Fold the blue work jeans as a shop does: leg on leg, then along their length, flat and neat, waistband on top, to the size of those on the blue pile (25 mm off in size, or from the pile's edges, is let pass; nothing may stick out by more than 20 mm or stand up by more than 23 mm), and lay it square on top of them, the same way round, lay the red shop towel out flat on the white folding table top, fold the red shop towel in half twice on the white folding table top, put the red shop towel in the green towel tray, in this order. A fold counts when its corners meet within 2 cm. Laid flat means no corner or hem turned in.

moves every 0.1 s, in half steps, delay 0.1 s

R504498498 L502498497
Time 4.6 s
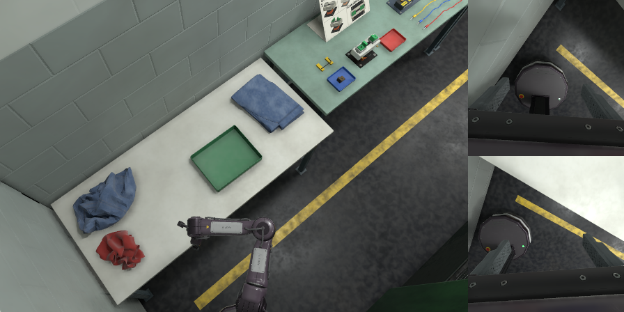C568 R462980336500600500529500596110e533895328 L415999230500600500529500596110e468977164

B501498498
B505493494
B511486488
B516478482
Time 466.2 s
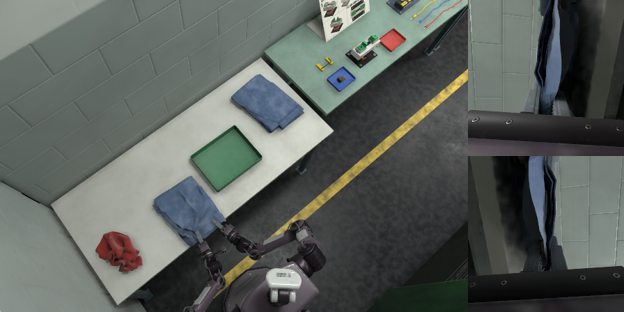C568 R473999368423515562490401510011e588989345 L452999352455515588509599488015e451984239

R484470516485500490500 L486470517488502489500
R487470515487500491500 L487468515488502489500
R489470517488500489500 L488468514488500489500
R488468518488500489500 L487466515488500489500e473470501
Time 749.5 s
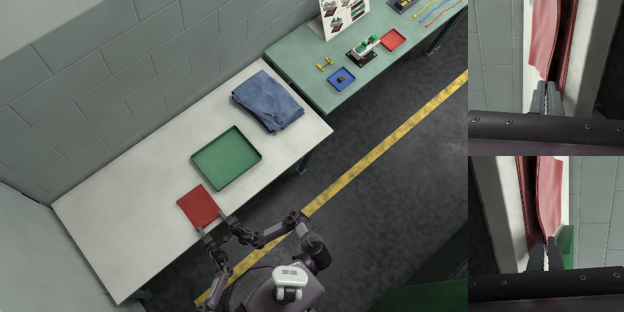C568 R482999382434528570481404520016e583976354 L454999359445528579517596478016e469987244

hold
R501498498
R506500492 L504498493
R511498488 L508498488501500503500
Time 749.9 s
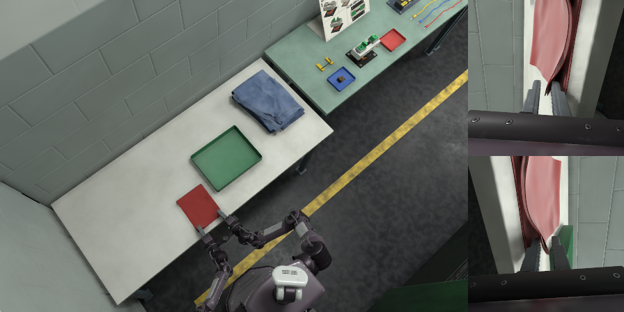C568 R482999382434528570482404520016e583976354 L454999359445528579517596478016e469986244

R512498489502500501500 L509498487
R511498488503500502500 L511498488503500502500
R509498487 L510498490
R511500488501500503500 L508500488
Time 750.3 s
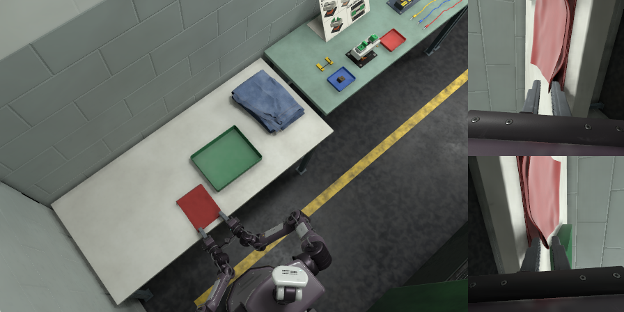C568 R484999380434526570482403519016e584977354 L457999357445526579515597479016e469987242

R512500486 L508500488502500501500
R512500486503500502503 L511500488503500502504
R511498483 L516496484
R513496480502500501500e498500499 L517494478502500501500
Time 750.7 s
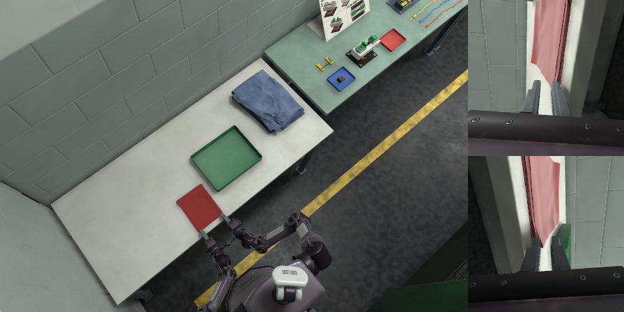C568 R486999377434524571484403518016e584978352 L459999354444524580514597480016e470987241

R516494480503500502500 L516494477503500502500
R518494481 L516494477
R516494480503500502500 L516494477503500502500
R515492481 L513492480e499500497
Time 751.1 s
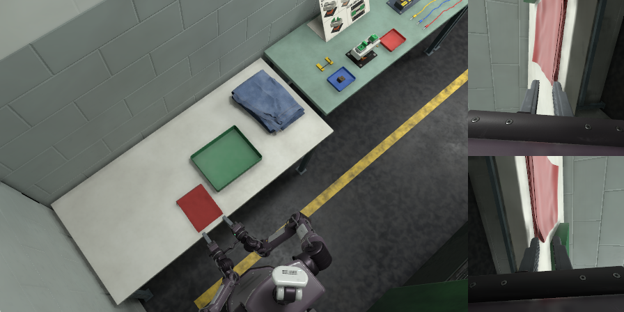C568 R490999373433522571485403516019e585978352 L462999349444522580513597482020e471988238

R511494488 L509496487
L503498495
hold
hold
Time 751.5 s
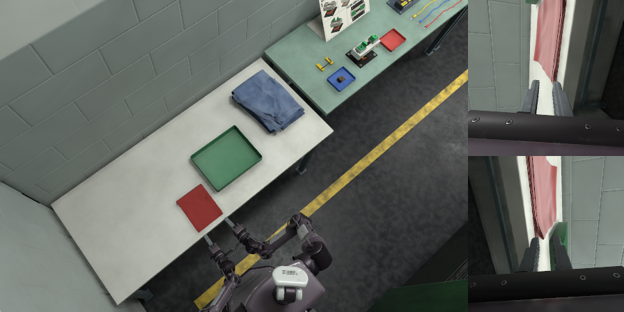C568 R491999371433521571485402516019e586979351 L464999347444521580513598483020e471988237

hold
hold
R499500497
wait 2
R500498500
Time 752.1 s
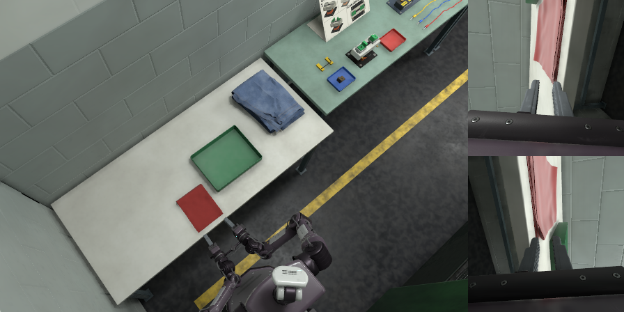C568 R491999371433521571486402516019e586979351 L464999347444521580513598483020e471988237

hold
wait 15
R487490515488500492500 L487490520488498492500
R473480530478500483500 L473480540478500483500
R465478537474500478500 L469480546474500478500
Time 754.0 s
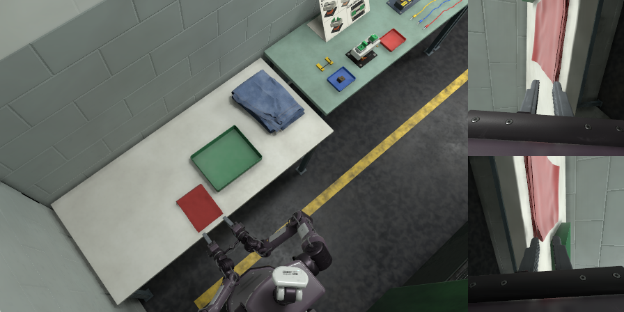C568 R489999373434528570481404521019e586977353 L461999351445528578517596478020e469987238

R464486539474500478500 L472488544473500479500
R466494540475498480500 L472496544475502480500
R469504539476498482500 L471504543477502480500
R470512537476500482500 L471512539479500481500
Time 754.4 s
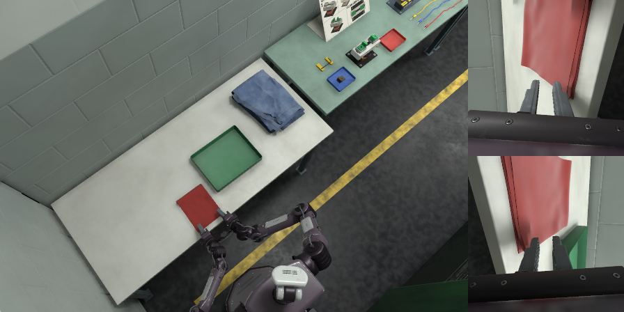C568 R481999383441551562467414539019e590969362 L454999361451551571531586459020e462983240

R471516531478500483500 L475518529480500484500
R481514521486498488500 L482516519485500490500
R488512511 L491512513
R496510502 L498508506
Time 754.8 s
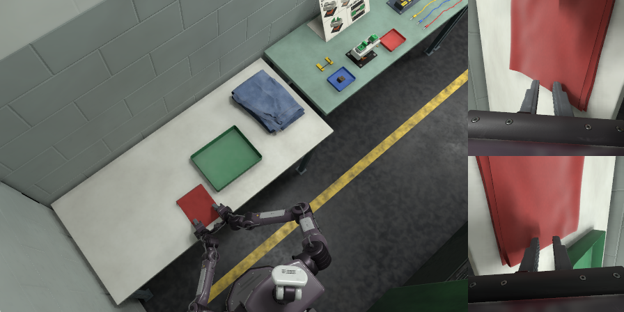C568 R475999389446564555458424549019e588969361 L449999368457564563540576449020e463983246

R498508499e487500501 L503506499
R499510497 L502508497
R501508498 L501510498
R502506497
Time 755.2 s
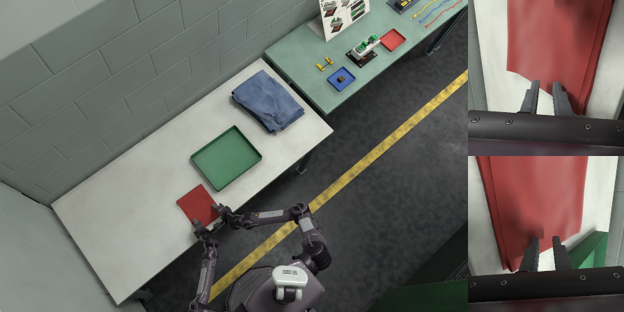C568 R475999390446564555458423549019e586970361 L449999368457564563540577449020e464983247

hold
hold
hold
R506502492 L504506493
R510504485 L511506488
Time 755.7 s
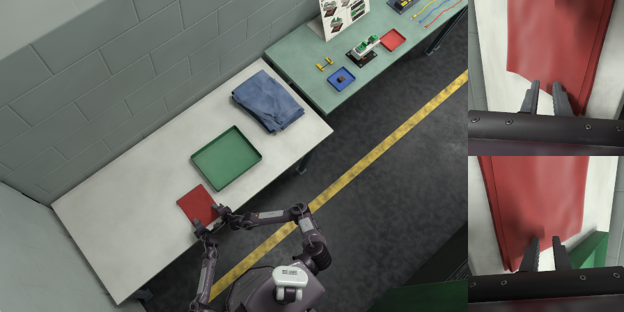C568 R475999390446564555458423549019e586970361 L449999368457564563540577450020e464983247

R514504483 L514506483
R515502481 L512506482
R514504483 L512506482
R515504486 L515504481
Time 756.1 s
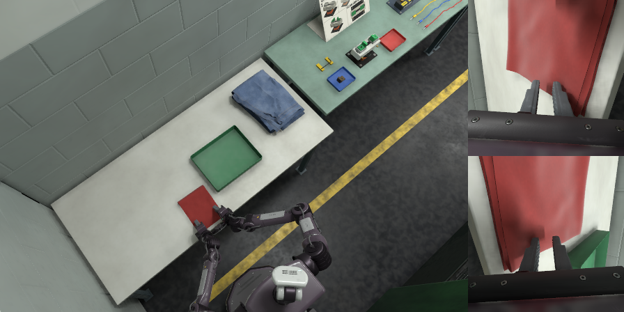C568 R477999386446564555458423549019e588970361 L452999366457564564539577450020e464983245

R513504485 L515504481
R511504483 L514504483
R512504482 L511506483
R514504483 L511506483
